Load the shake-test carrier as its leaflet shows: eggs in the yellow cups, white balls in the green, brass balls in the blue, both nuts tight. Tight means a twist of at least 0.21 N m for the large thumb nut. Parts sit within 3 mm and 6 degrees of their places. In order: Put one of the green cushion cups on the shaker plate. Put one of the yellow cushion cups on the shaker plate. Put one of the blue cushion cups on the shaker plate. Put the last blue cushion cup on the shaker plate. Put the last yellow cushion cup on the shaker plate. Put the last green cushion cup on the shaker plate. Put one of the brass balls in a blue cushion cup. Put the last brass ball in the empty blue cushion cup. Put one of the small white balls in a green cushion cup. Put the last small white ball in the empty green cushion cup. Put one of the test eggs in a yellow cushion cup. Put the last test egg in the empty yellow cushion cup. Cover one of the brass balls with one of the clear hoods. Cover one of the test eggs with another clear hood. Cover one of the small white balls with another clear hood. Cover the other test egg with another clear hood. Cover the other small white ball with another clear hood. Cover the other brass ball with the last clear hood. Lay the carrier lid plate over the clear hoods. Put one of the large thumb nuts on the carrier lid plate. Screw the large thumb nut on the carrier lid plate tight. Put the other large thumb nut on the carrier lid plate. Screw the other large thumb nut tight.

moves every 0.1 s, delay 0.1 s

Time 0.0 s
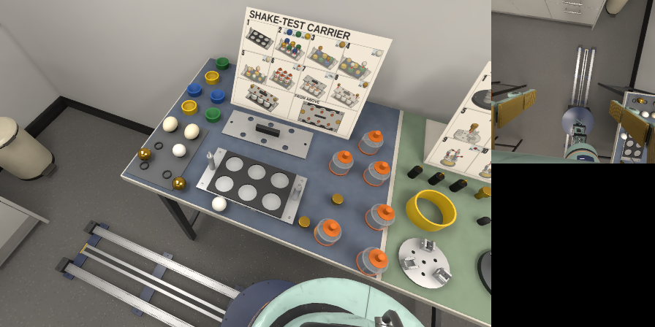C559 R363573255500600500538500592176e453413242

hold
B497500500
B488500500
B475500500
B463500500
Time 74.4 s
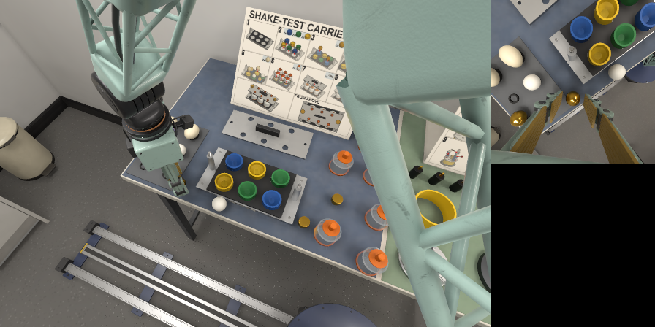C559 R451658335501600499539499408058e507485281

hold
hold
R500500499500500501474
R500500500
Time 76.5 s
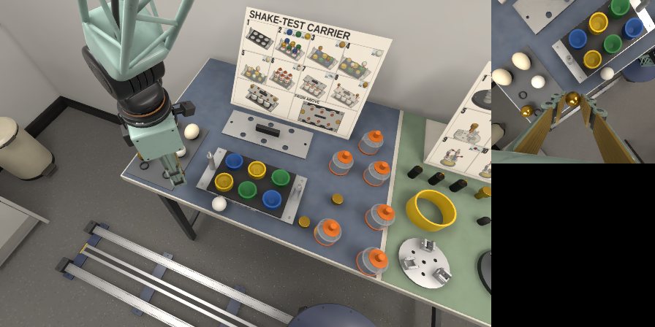C559 R456644333499600500539500408039e518474273

R539496487
R541500487
R541499488
R541498490
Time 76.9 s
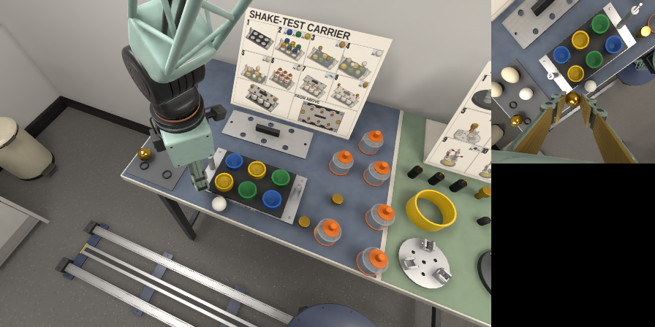C559 R473642327498600500539501408039e528468269

R542498491
R542499494
R542499496
R542499497
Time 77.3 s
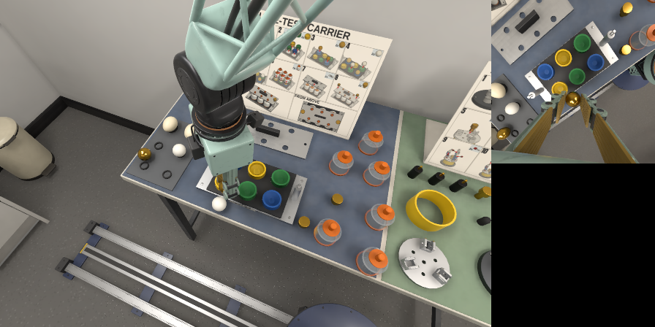C559 R494642323498600500539501408039e539464266

R542499497
R541501498
R538503498
R529510499
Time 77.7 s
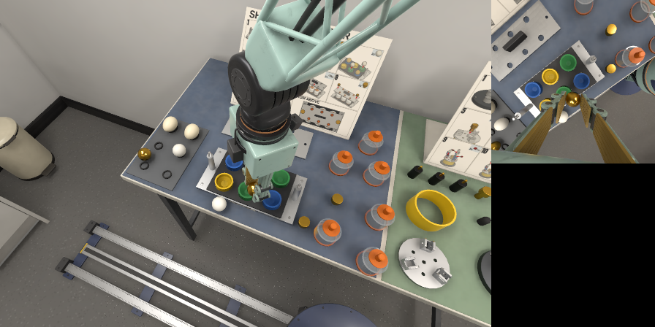C559 R511643322498600500539500408039e548461265

R521516500
R512519500
R505517500
R501513500
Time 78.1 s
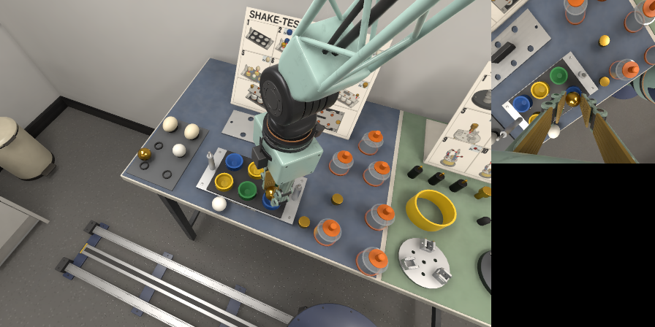C559 R517649322499600499539500408039e547463271

R500510500
R500507500
R500504500
R500501500
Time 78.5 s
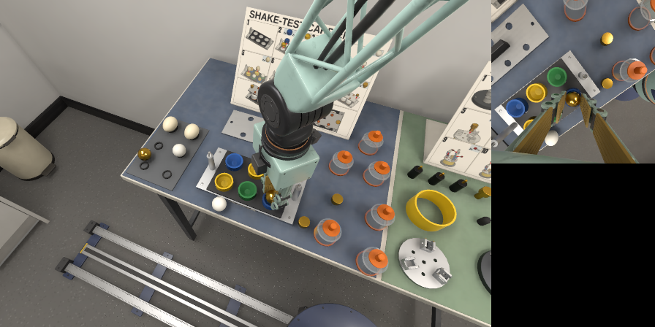C559 R517654322500600499539500408039e545465274

hold
hold
R500500500
R499502500500500500514
R499502500500500500513
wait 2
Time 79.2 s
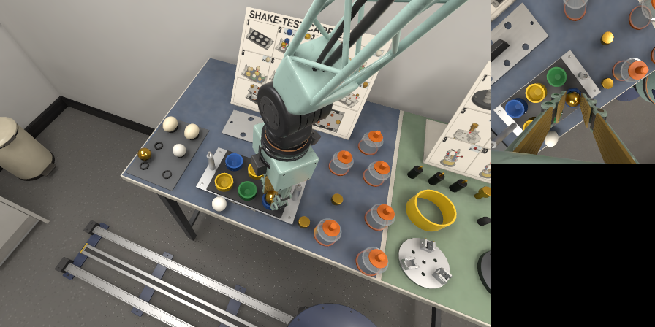C559 R517654322500600500539500408050e545465274

hold
hold
hold
hold
R500494500
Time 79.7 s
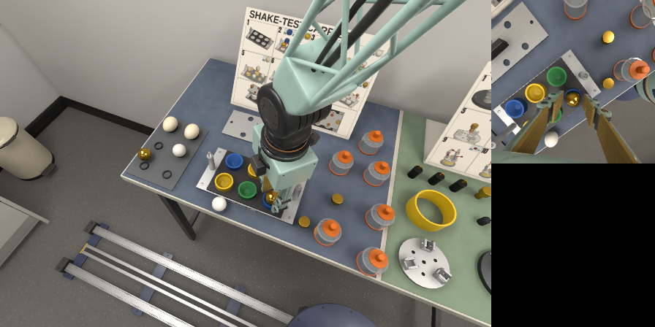C559 R517654322500600500539500408052e544465274

R500489500500500500506
R498482500
R494479500
R484480500
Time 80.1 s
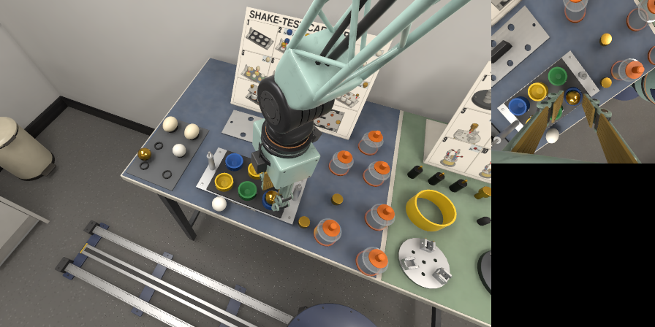C559 R516649322500600500539500408055e547462269

R473484502
R461491503
R454496503
R450500504
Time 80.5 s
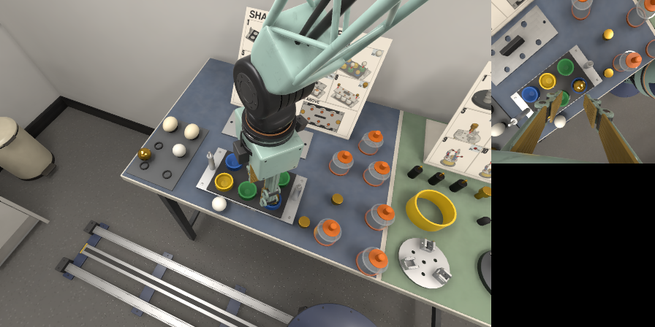C559 R501643323501600500539500408058e541463266

R450500504500500501500
R450501506
R451501509
R452501514
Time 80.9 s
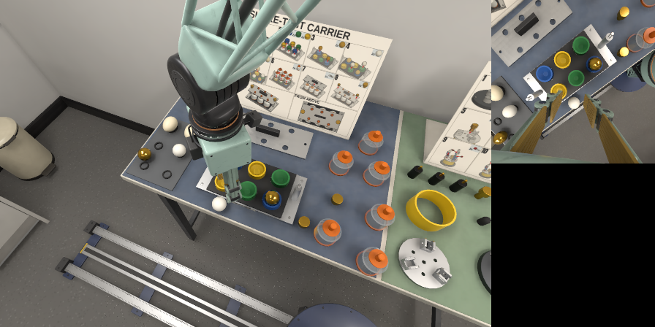C559 R482642325502600500538499408058e529468269

R453501517
R453501519
R454501520
R454501522
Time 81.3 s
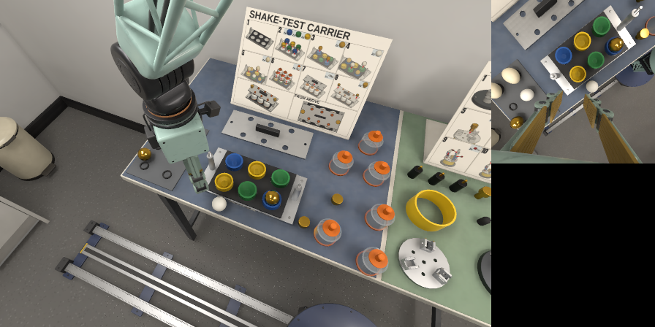C559 R463642333502600499538499408058e518475274

R455502523
R457502526
R458502528
R459502529
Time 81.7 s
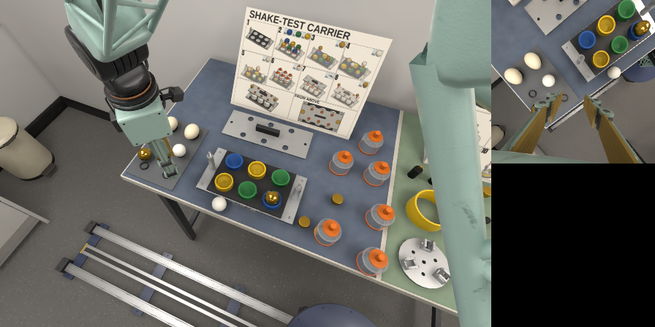C559 R442643345502600499538498408058e507485281

R460503528
R462505526
R465509524
R474517518
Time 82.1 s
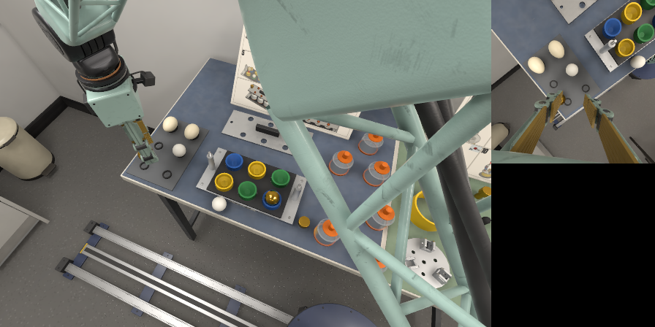C559 R426644356502600498539498408058e497496289

R484525511
R493527505
R498523502
R501517500
